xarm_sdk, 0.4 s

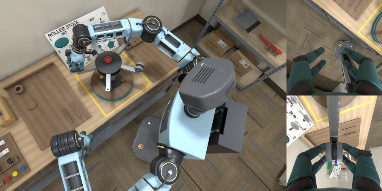R 650 -63 1101, 32 29 -90, -68 74 0, 31, tips 18 -24 130, 19 24 131, -19 24 131, -19 -24 131. L 402 274 1124, 0 0 -100, 6 -100 0, 45, tips 18 30 131, 19 -31 131, -19 -31 131, -19 31 131. Base. Camera 217 240 1861, 5 -36 -93, -93 -36 9
right.set_servo_cartesian([649.6, -63.0, 1100.7, -179.8, 25.3, -137.3])
right.set_gripper_position(238)
right.move_thumb(18.3, -24.0, 130.5)
right.move_index(18.6, 23.5, 131.0)
right.move_middle(-18.6, 23.6, 131.2)
right.move_ring(-18.6, -24.0, 131.1)
left.set_servo_cartesian([402.4, 273.5, 1124.3, -180.0, -0.1, 3.7])
left.set_gripper_position(343)
left.move_thumb(18.4, 30.2, 131.0)
left.move_index(18.6, -31.1, 130.7)
left.move_middle(-18.6, -30.6, 131.1)
left.move_ring(-18.6, 30.5, 131.1)
base.move(0.0, 0.0, 0.0)

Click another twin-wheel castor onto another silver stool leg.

right.set_servo_cartesian([649.6, -63.7, 1088.1, -179.7, 25.2, -137.3])
right.set_gripper_position(125)
right.move_thumb(18.3, -3.3, 122.7)
right.move_index(18.6, -8.4, 116.1)
right.move_middle(-18.6, -8.3, 116.2)
right.move_ring(-18.6, 8.5, 115.8)
left.set_servo_cartesian([402.2, 273.5, 1124.4, -179.9, -0.1, 3.7])
left.set_gripper_position(339)
left.move_thumb(18.5, 30.4, 131.1)
left.move_index(18.6, -31.0, 130.7)
left.move_middle(-18.6, -30.2, 131.0)
left.move_ring(-18.6, 30.5, 131.2)
base.move(-0.1, -0.1, 0.0)
